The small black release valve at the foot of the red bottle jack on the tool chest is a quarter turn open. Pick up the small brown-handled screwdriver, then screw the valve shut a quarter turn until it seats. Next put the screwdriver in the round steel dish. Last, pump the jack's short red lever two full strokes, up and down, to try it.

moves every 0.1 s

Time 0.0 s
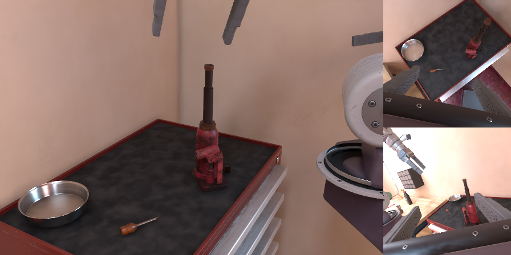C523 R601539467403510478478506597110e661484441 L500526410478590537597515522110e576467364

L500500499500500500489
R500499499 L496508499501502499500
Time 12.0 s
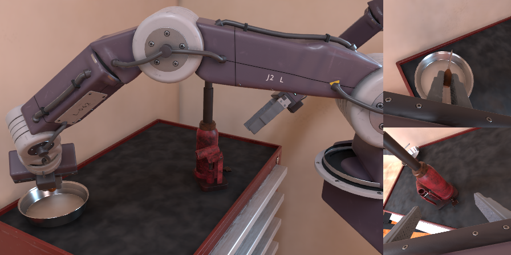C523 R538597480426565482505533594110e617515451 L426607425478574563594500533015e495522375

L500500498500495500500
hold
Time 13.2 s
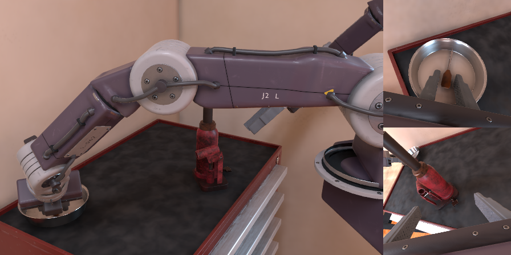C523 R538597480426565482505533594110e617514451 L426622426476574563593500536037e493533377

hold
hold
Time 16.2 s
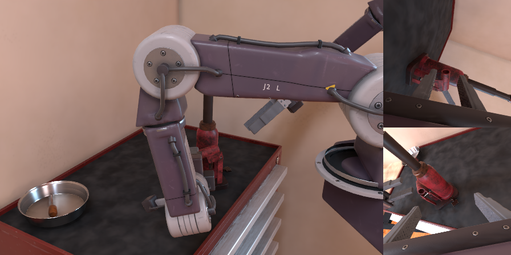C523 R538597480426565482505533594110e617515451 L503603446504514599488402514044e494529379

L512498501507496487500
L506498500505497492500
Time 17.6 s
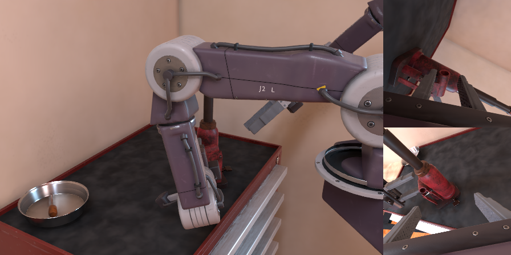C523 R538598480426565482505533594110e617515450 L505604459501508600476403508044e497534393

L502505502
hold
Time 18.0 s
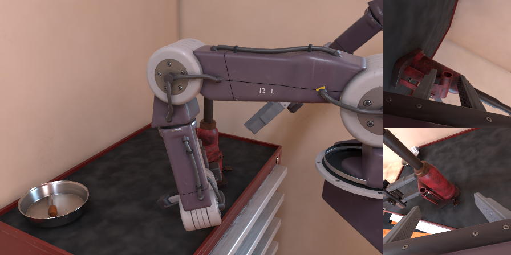C523 R538597480426565482505533594110e617514450 L505604459501508600476403508044e497536394

hold
hold
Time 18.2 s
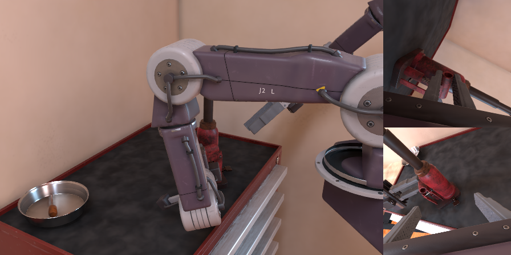C523 R538597480426565482505533594110e617515450 L505605459501508600476403508023e497536394

hold
hold
L501499500500500500495
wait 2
L502498500499500504500
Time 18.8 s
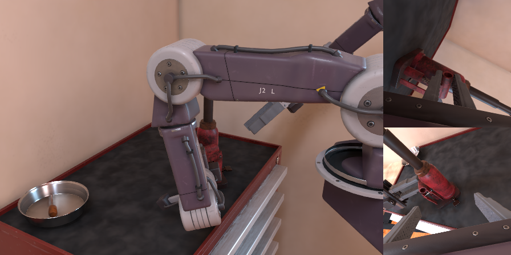C523 R538597480426565482505533594110e617515451 L505605459501508600477403508023e497536394

L502496500498500508500
L503492500497500514500
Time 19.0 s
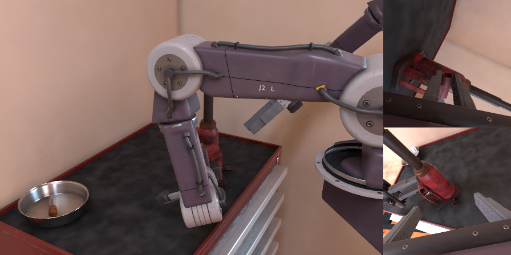C523 R538598480426565482505533594110e617515451 L505604459500511599483402510023e498534394

L504490501495500520500
L506488501493500526500
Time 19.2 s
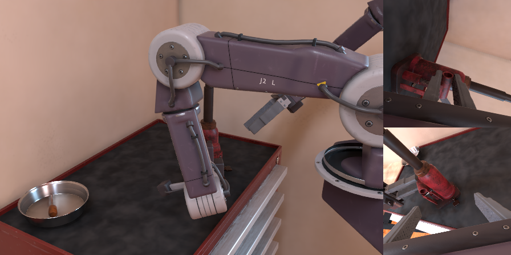C523 R538597480426565482505533594110e617515451 L506602460498515599499401515023e498530395

L508488502493501529500
L509488502493501530500
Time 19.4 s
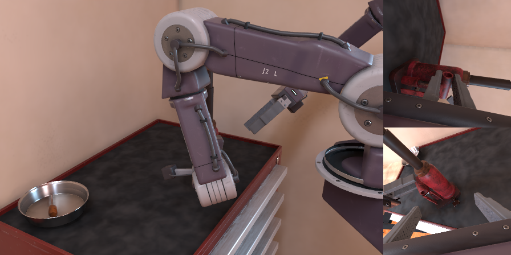C523 R538597480426565482505533594110e617515451 L508600460494520598520404521023e500524398

L510489502493501530500
L510491503493501527500
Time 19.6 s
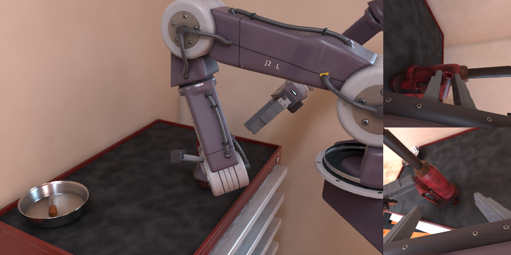C523 R538598480426565482505533594110e617515450 L509598460489524596540412527023e503520401

L509493503494501524500
L507495502496501517500
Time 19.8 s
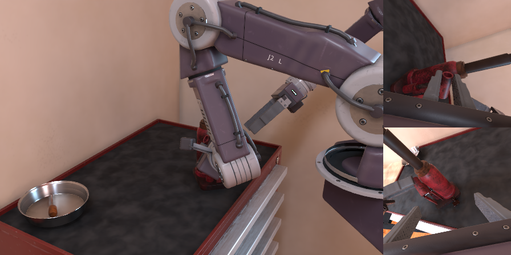C523 R538597480426565482505533594110e617515450 L511596461485527595553421530023e506517404

L505497502498501511500
L502499501500501502500
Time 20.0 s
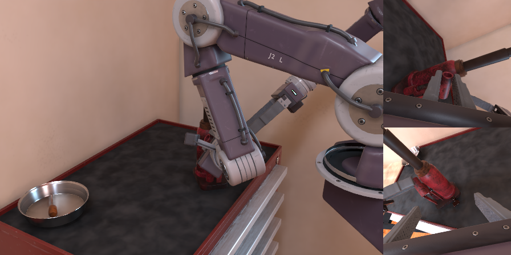C523 R538597480426565482505533594110e617515450 L511596461484527595557424531024e507517406

L500500500502501495500
L497502499504501487500
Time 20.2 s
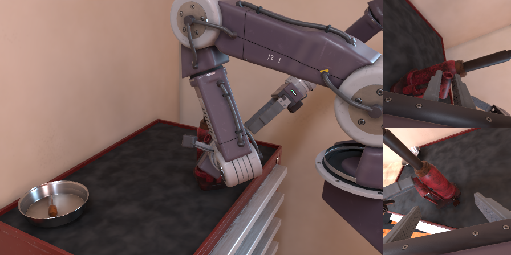C523 R538597480426565482505533594110e617515450 L511596461486526596552420530023e507517405

L494505498506500480500
L492507498508500474500
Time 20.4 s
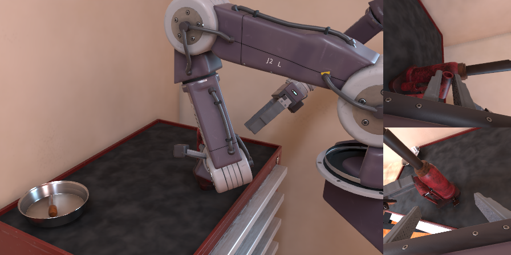C523 R538597480426565482505533594110e617515451 L509598460491523597538411525023e504519402

L491509498508500470500
L492510498508499469500
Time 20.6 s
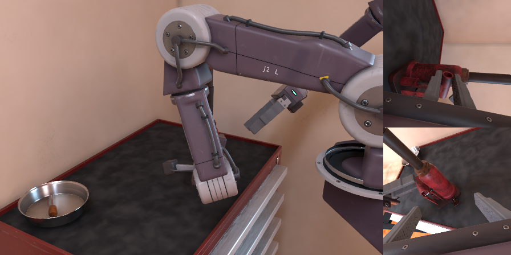C523 R538597480426565482505533594110e617515451 L507600460497519598517403519023e501523398

L494511498508499469500
L496510498508499472500
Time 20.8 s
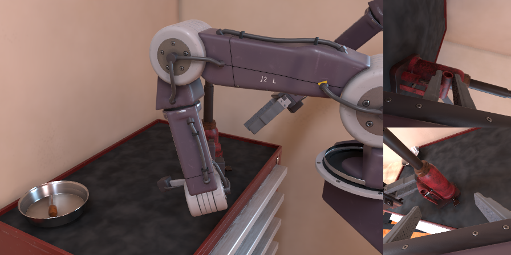C523 R538597480426565482505533594110e617515451 L506602460500513599495401513023e499529396

L498509498507499476500
L499506499504499482500
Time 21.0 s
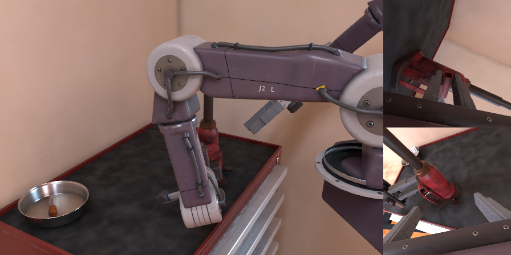C523 R538598480426565482505533594110e617515451 L505604460501508600479403508023e498535395

L500503499502500489500
L501500499500500498500
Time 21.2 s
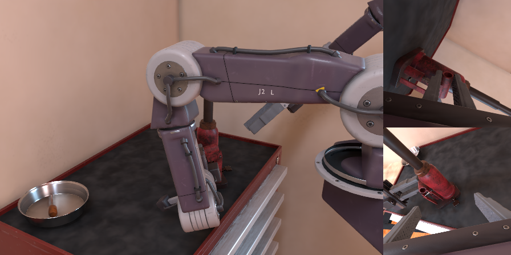C523 R538597480426565482505533594110e617515451 L505605460502507600474404507023e497537394

L502497499499499505500
L503493500496499514500
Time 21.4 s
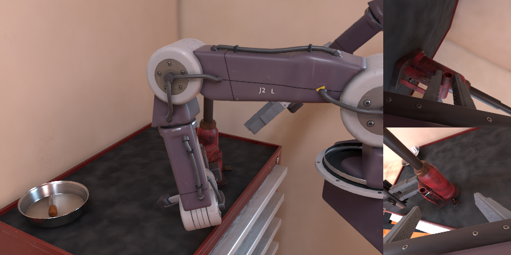C523 R538598480426565482505533594110e617515451 L505605460501509600479403509023e497536394

L504489500495500522500
L506487501493501527500
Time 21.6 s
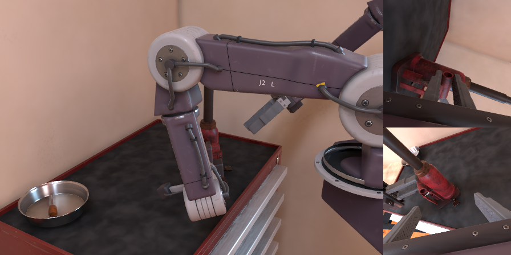C523 R538598480426565482505533594110e617514450 L506602460498514599496401514023e498531395

L507487501492501530500
L509487502492501532500
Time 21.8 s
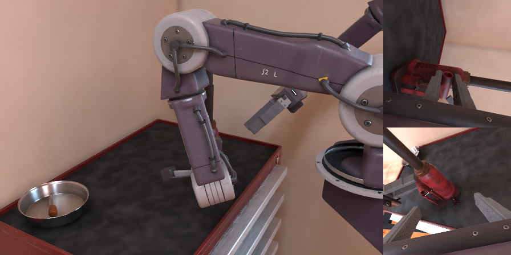C523 R538597480426565482505533594110e617514450 L507600460495520598518404521023e500525397

L510488502493501532500
L510490502493501529500
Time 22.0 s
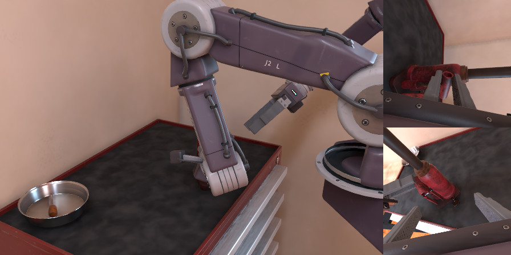C523 R538597480426565482505533594110e617514450 L509598460490524596539412527023e503520401

L509493502494501525500
L507495502496501518500
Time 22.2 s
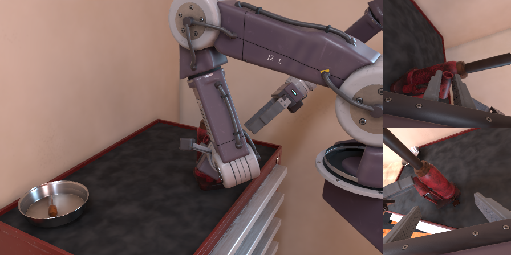C523 R538597480426565482505533594110e617515450 L511596461485527595553421530023e506517404

L505497501498501511500
L502499500500501502500
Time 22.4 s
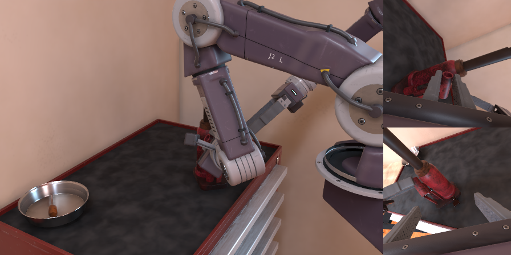C523 R538597480426565482505533594110e617515450 L511596461484527595556424531024e507517406

L499500500502501495500
L496502499504501488500
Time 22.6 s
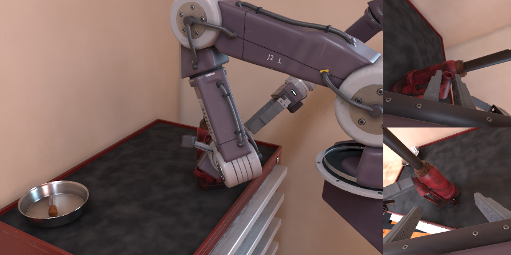C523 R538597480426565482505533594110e617515450 L511597461487526596552420529023e506517405

L494504498506500481500
L492507498507500474500
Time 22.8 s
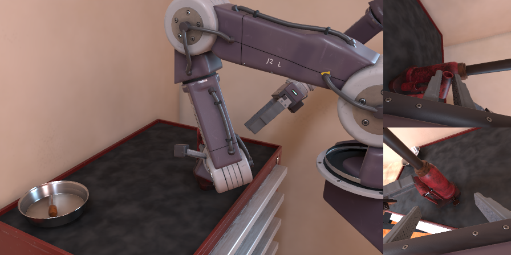C523 R538597480426565482505533594110e617515450 L510598460491523597539411525023e504519402

L491509497508500470500
L492510497509499468500
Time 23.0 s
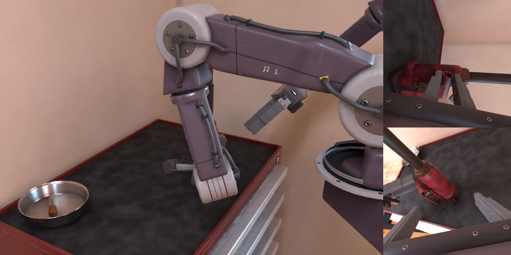C523 R538597480426565482505533594110e617515451 L508600460497519598518403519023e501523398

L494511498508499469500
L496510498507499472500
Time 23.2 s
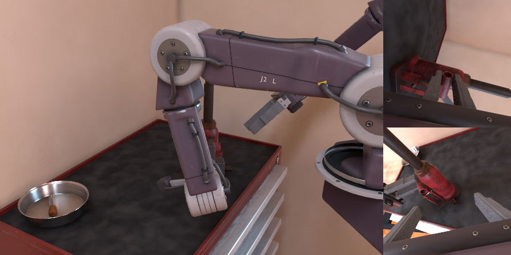C523 R538597480426565482505533594110e617515451 L506602460500513599496401513023e499529396

L497509498506499476500
L499506499505499483500
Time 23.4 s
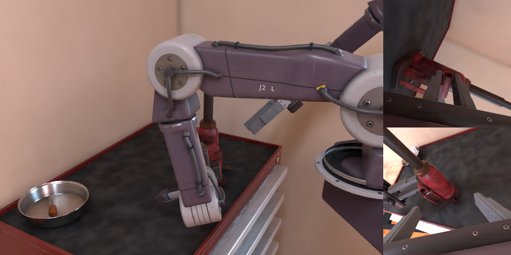C523 R538597480426565482505533594110e617515451 L505604460502509600479403509023e498534395

L500503499503499489523
L501501499
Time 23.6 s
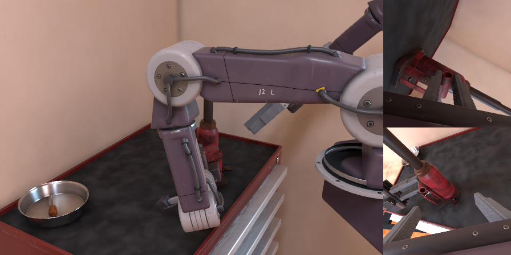C523 R538597480426565482505533594110e617515451 L505605460502507600473404507032e497537394

L501500499
hold
hold
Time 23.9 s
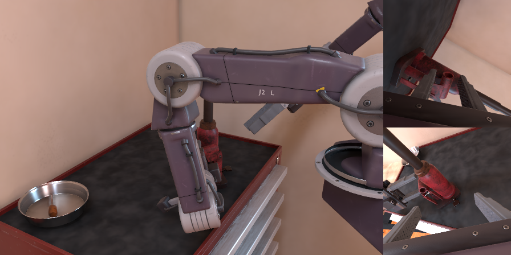C523 R538597480426565482505533594110e617515451 L505605459501507600473404507046e497537394

hold
hold
L501498491
